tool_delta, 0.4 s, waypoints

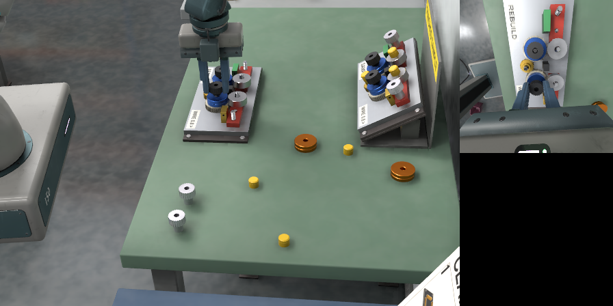R -75 727 1185, 1 100 0, 100 0 -8, 25. Base. Camera 790, -4 60 80, 100 7 0

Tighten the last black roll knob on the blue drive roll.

R500500500500500614489 B500500500
